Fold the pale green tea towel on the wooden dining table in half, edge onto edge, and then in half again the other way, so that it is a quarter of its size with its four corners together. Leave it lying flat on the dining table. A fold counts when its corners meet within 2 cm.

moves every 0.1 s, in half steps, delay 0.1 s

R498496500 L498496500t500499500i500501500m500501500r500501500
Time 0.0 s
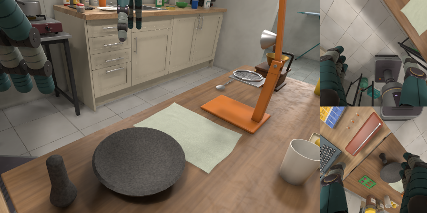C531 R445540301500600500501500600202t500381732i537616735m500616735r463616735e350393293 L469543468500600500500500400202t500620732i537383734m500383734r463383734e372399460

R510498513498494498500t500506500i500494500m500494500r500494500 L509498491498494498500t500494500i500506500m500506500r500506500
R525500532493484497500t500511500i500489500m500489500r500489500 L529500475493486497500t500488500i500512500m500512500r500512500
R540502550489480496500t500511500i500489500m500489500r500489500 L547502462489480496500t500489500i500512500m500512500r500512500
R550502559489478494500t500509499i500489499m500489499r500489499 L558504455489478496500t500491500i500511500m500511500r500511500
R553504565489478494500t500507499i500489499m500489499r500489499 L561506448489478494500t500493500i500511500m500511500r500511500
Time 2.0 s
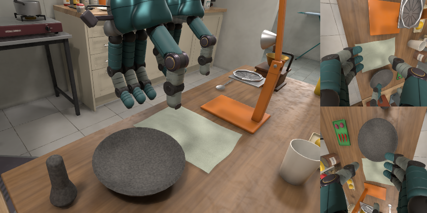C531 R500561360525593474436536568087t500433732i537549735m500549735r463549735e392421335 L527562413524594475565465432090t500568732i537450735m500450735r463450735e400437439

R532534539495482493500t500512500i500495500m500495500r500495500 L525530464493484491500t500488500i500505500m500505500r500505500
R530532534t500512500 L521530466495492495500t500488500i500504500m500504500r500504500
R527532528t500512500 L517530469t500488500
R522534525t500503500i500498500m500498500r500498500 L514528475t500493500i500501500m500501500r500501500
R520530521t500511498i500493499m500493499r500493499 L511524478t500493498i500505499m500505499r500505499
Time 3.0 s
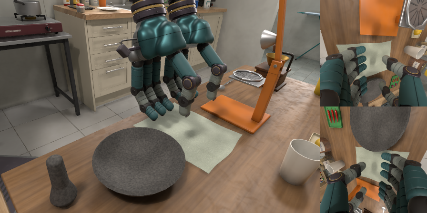C531 R512576374530592473431540560054t500457731i537539734m500539734r463539734e401439349 L536576401530591473570460441056t500545731i537460734m500460734r463460734e405453432

hold
Ri500501500m500501500r500501500 Lt500501501
hold
R498494498 L496494499
hold
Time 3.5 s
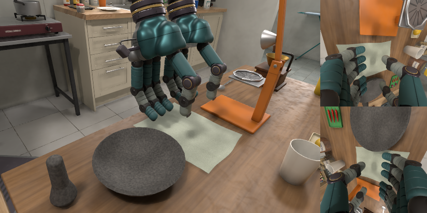C531 R512576373531592474431540560058t500455732i537542735m500542735r463542735e401438349 L536576401531591473569459441057t500544732i537459734m500459734r463459734e405452432

L496494501
hold
R498496500
R500500500 L500502498
R508520501500502502500 L508522497502502502500
R516542500503502504500 L515546496505502503500
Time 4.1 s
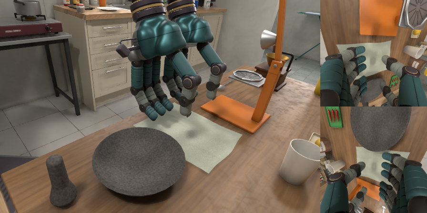C531 R513576373531592474431540560058t500455732i537542735m500542735r463542735e401438349 L536576400531591473569459441057t500544732i537459734m500459734r463459734e405453432

R514556500 L514560496503502504500
R506554497502500502500 L504558497502500502500
R498540500504500501500 L498540500502500502500
R496526499504500501500 L496526499504500499500
R498514498 L496516501
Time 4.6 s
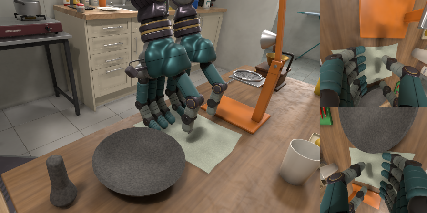C531 R516589373527593475430537561058t500455732i537542735m500542735r463542735e405451350 L538589400527593475570464439057t500544732i537459734m500459734r463459734e409472429

R498508498 L496510501
L496500503500498500500
L496500501
R498496500
Li500498501
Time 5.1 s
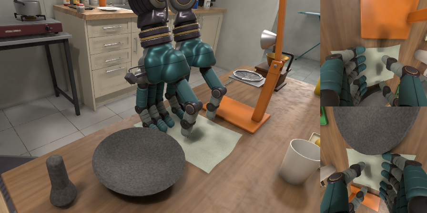C531 R515592373526594477430535562058t500455732i537542735m500542735r463542735e406453349 L539593400526594477571465438057t500544732i537459734m500459734r463459734e409475429

Lm500499501
Lr500499501
R492498503 L492500503m500498501
R487498508 L485500508r500499500
R478498516502500502500 L476502514500502502500m500498500r500498500
R469498519505500505500 L467502519505502505500i500497500
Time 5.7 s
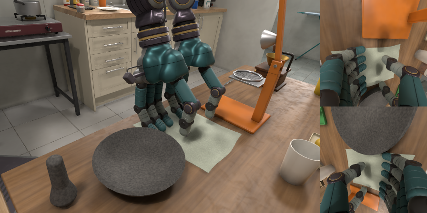C531 R514592374527594477430535562058t500455732i537542735m500542735r463542735e406452350 L537592401527594477570465438057t500544732i537459735m500459735r463459735e409473429

R463500522507502509500 L459502523507502507500m500497500
R459500525512502510500 L457504523510502511500i500496501r500497501
R458500527514502512500 L456504527512502512500
R456500527514502512500 L456506527514502514500m500497501
R458502527514502514500 L456508527514502514500r500497501
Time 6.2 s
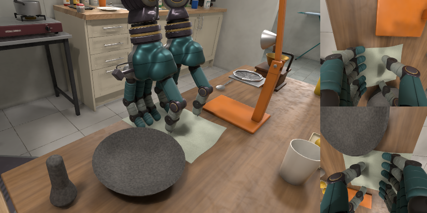C531 R503594381519597485429524566058t500455732i537541735m500542735r463542735e405449346 L527593407519597484572475435058t500544732i537458735m500458734r463459734e408464428

R460502527514502514500 L457508525514504514500
R463502522515502516500e509532468 L461508522516504514500r500496501
R467502519515502516500 L465510520516502514500m500499501
R474504514514504514500 L470510515514502514500i500499500
R479504511514504512500 L476510514514502512500
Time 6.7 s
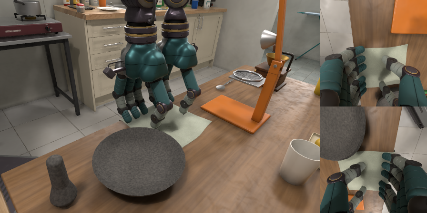C531 R493595388506600497428507569058t500455732i537541735m500542735r463542735e405451339 L518595413507600497572493431058t500544732i537457735m500458735r463460734e407465423

R487502508512502510500 L481508509512502510500i500501500m500499500
R492502503509502509500 L487508506509502507500m500499500r500495501
R494500503507500505500 L492506503505502503500i500502499
Rt500501500 L492506503m500501500
hold
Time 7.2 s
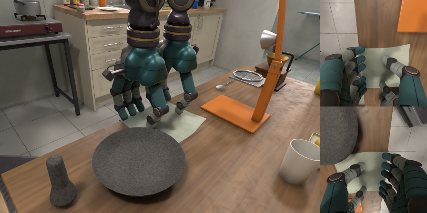C531 R490596390500600505429496570059t500455732i537541735m500542735r463542735e406455334 L515595415501600504571502430059t500544732i537457735m500457735r463456735e408473421

hold
Lr500499500
hold
L492506501r500500501
hold
Rt500501500 Lr500501500
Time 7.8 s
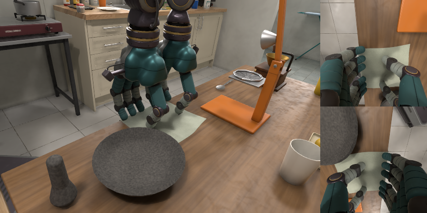C531 R490596390500600505429496570058t500455732i537541735m500542735r463542735e406455333 L515595415501600503571502429058t500544732i537458734m500458735r463456735e408473421

Lr500501500
hold
Rt500502500 Lt500501500r500501500
hold
hold
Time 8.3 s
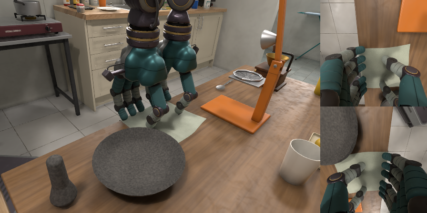C531 R490596390500600505429496570058t500455732i537541735m500542735r463542735e406455333 L515595415501600504571502429058t500544732i537458734m500458735r463457735e408473421

R495500497 L492506499503500504500r500501500
R493500495500500502500 L490506498
R493496493 L487506496505500503500t500500501r500501500
R493490495500498502500 L487506496505500505500
R499486494t500499500
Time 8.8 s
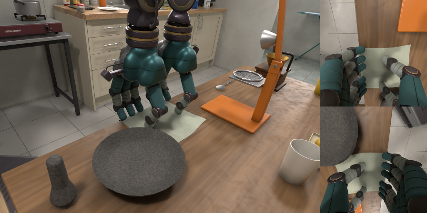C531 R489596389499600505429496570057t500457732i537541735m500542735r463542735e406454333 L515595415500600504571503430058t500544731i537458734m500458735r463458735e408474420

R505486495498498502500
R507492495 Lt500502501
R505500495
R503508495
R500510498
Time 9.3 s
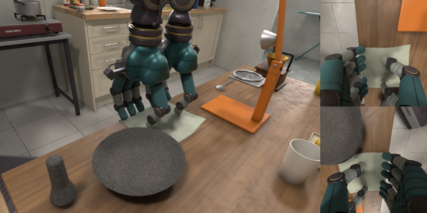C531 R491594387498600505428495569057t500456732i537541735m500542735r463542735e406455333 L515595414499600505571504430057t500543732i537458734m500458735r463458735e408476420

R498506500 Lt500503502
R498502500
Rt500499500
Lt500503501
hold
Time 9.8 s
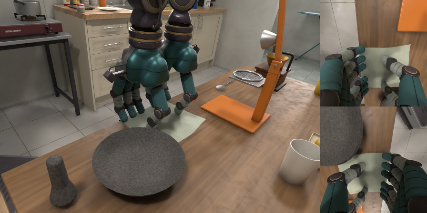C531 R491596387498600504428496569057t500456732i537541735m500542735r463542735e406456333 L515595414499600505571504430057t500543732i537458734m500458735r463458735e408476420

hold
Lt500504501
R498500500500500500500t500498501 L490508502498500500500
R498500502498500498500 L490508504491500497500
R496500503496500499500 L493508505491502497500t500504501
hold
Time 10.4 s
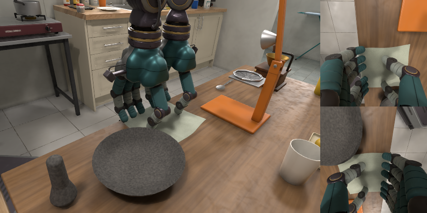C531 R491596388499600503428497570058t500455732i537541735m500542735r463542735e406455334 L514595415502600501571499430058t500545733i537458734m500459735r463459734e408471421

L496506499500500500500t500502500r500499500
Lt500499499m500499500r500498500
R498498498t500499500
Lt500499499
Lt500499499r500498501
Rt500505500i500495500m500494500r500494500 Lt500495500i500504501m500504501r500503501
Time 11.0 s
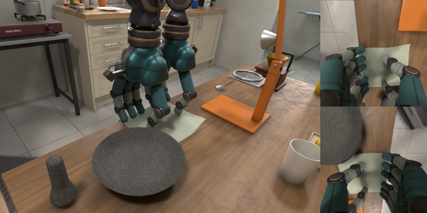C531 R491596388499600502428498570058t500455732i537541735m500542735r463542735e406455335 L514596415501600500571499429058t500545732i537458734m500459734r463459734e408470422

hold
Rt500505500i500494500m500494500r500494500 Li500504500m500504500r500504500
R498500500t500505500i500494500m500494500r500494500 Lt500495500i500506500m500505500r500505500
R498500500500500502500t500505500i500495500m500494500r500494500 Lt500495500m500505500r500505500
Rt500505500i500494500m500494500r500494500 Lt500495500i500505500m500505500
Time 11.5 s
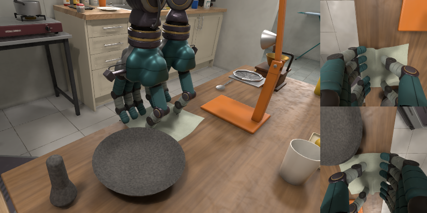C531 R491596387499600502428498570044t500461732i537534735m500534735r463534735e406455335 L514595415501600501571500429048t500540732i537464735m500464734r463464734e408470422

Rt500505500i500495500m500494500r500494500 L496504501500500500500t500495500i500505500m500505500r500504500
R498500500502500502500t500505500i500495500m500494500r500494500 Lt500495500i500505500m500505500r500504500
Rt500505500i500495500m500494500r500494500 Lt500495500i500505500m500504500r500504500
Rt500505500i500495500m500494500r500494500 L496504501t500496500i500505500m500504500r500504500
Rt500504500i500495500m500494500r500494500 L496504499500500502500t500496500i500505500m500504500r500504500
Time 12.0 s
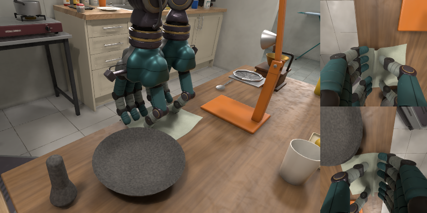C531 R491596387498600502428497570030t500467732i537527735m500525735r463525735e407456335 L514595415501600501571500429035t500534732i537471734m500470734r463469734e408470422

R498500500502500502500t500504501i500494500m500494500r500494500 Lt500496500i500505500m500504500
Rt500504501i500494500m500494500r500494500 L494504501502500502500t500496500i500505500m500504500r500504500
Rt500504501i500494500m500494500r500494500 Lt500496500i500504500m500504500r500504500
R498500500502500502500t500506500i500494500m500494500r500494500 Li500504500m500504500
Rt500506500i500494500m500494500r500494500 Lt500497500i500504500m500504500r500504500
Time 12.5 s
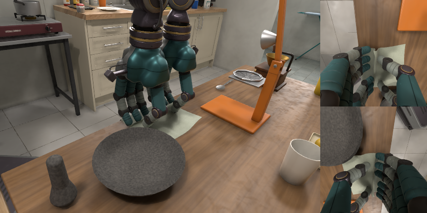C531 R491596387498600503428496570014t500474732i537518735m500516735r463516735e407456334 L515596414501600501571500429023t500528731i537479734m500476734r463475734e408472422

Rt500506500i500494500m500494500r500494500 Lt500497500i500504500m500504500
Rt500506500i500494500m500494500r500494500 Li500504500m500504500r500504500
Rt500505500i500494500m500493500r500494500 Lt500497501i500504501m500504501r500504501
R496500503t500505499i500494499m500495499r500495499 Lt500497501i500504500m500504500
Rt500505500i500495499 Lt500497501i500505500m500505500r500504500
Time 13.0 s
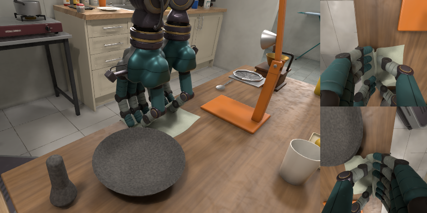C531 R491596387497600504428495570000t500482732i537509735m500508736r463507735e407457334 L514595415500600501571501429014t500524731i537484735m500482735r463480734e408472422

Rt500506500i500497500 Lt500496501i500506500m500505500r500505500
Rt500510496i500496498m500492497r500494498 Lt500496500m500505500r500505500
Rt500520491i500490496m500486494r500489496 Lt500495500i500505500m500505500r500505500
Rt500528485i500486493m500481491r500486493 Lt500495500i500505500m500505500r500505500
Lm500505500r500505500
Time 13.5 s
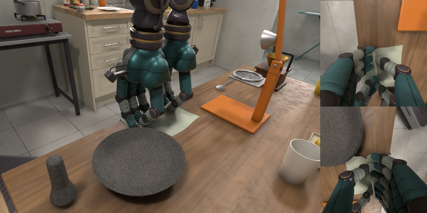C531 R491596387497600504428495570000t500488731i537502733m500508736r463501733e407457334 L515595414501600501571500429002t500519732i537491735m500489735r463486735e408472422

Ri500494497r500494497 Lt500501500m500506500r500505500
Rm500479491r500498499 Lm500502500r500505500
R498496500 Lt500493498i500504499m500505498r500502499
R498490500 L496496501t500482493i500509496m500509495r500506496
R498480500 L496486501t500473487i500513493m500515493r500511494
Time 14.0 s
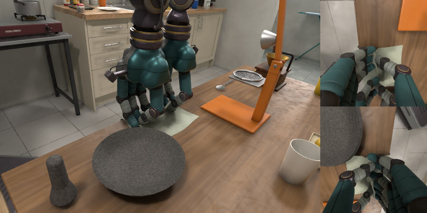C531 R491596387497600504428495570000t500491729i537492728m500512737r463491728e407457334 L514595415500600501571501429000t500519732i537495735m500491735r463493735e408472422

R498466500t500521489 L496472501t500472486i500512494m500517492r500511495
R498456500 L496456501r500507497
R498450500 L494448501i500503499
R498454500 L494452501500500502500
R498470500 L496468501
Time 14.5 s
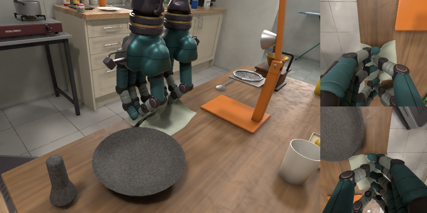C531 R491586388497600504428495570000t500492729i537491728m500512737r463491728e405451333 L514587415500600501571501429000t500512730i537509728m500486736r463504729e407466422

hold
hold
Rt500501499i500513505m500492496r500514505
hold
Rt500503498i500510504m500491496r500511504
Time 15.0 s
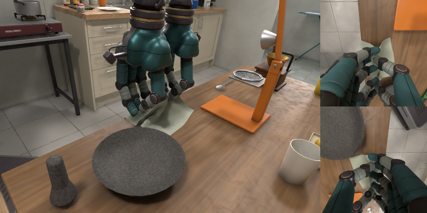C531 R491584388497600504428495570000t500490730i537497730m500513737r463497730e405450333 L514585415499600502571502429000t500512730i537509728m500485736r463504729e407465422

Rt500522488i500494497m500482491r500494497
R496496501t500523488m500482492 L494496503
Rr500492496
hold
R498496500t500517491i500501500r500501500
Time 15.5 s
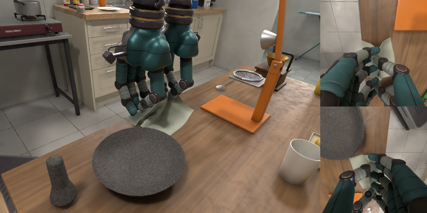C531 R491584388497600504428495570000t500493728i537495729m500514736r463495728e405449332 L514584415499600501571502429000t500512730i537509728m500485736r463504728e407465422

Rt500516491i500501500m500481492
Rt500517491m500480492r500501500
Rt500518490i500499500r500499500
hold
Rt500516491i500501500m500482492r500501500
R496494499497498496500t500498498i500517504m500498496r500517504
R493494497495498495500t500480502i500534506m500516499r500534506
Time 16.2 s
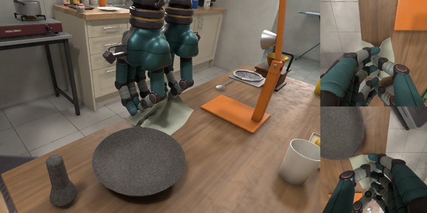C531 R491584388497600504428495570000t500493728i537496729m500515736r463496729e405450333 L514584415499600502571502429000t500512730i537509728m500485736r463504728e407465422

R491492497t500471503i500539505m500525500r500539505
R493490497t500467504i500526502m500522500r500526502
R495492497t500475503i500519501m500516500r500519501
R495494497t500486501
Ri500506500r500506500 L496496501
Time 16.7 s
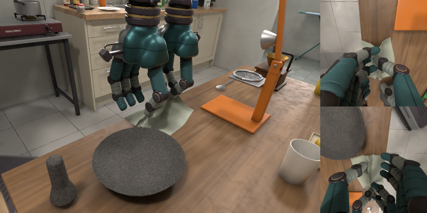C531 R489583386499600502428498569054t500458732i537539735m500540735r463539735e403446332 L514584415499600502571502429000t500512730i537509728m500485736r463504728e407465422

R496496499
hold
hold
R498496500
hold
hold
hold
Lm500522491
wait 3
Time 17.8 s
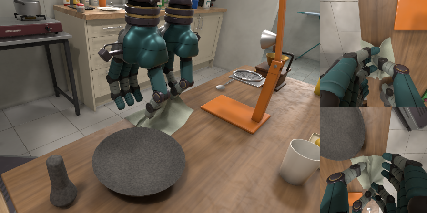C531 R489583386499600502428498569060t500455732i537543734m500543735r463543734e403446332 L514584415499600502571502429000t500512730i537509728m500485736r463504728e407465422

hold
hold
hold
hold
hold
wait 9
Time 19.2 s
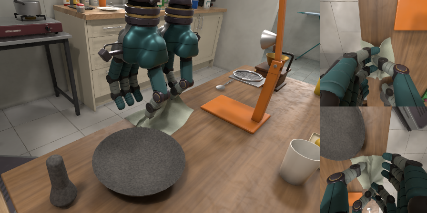C531 R489583386499600502428498569060t500455732i537543734m500543735r463543734e403446332 L514584415499600502571502429000t500512730i537509728m500485736r463504728e407465422

hold
hold
hold
hold
hold
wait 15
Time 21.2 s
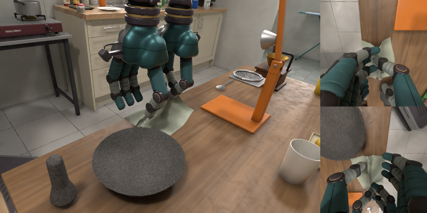C531 R489583386499600502428498569060t500455732i537543734m500543735r463543734e403446332 L514584415499600502571502429000t500512730i537509728m500485736r463504728e407465422

hold
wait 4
R510500500t500504500i500497500m500496500r500497500
R522506499t500509500i500491500m500490500r500491500
R524520498500502502500t500503500i500499500m500498500r500499500
R520534497t500512497i500494499m500494498r500494499
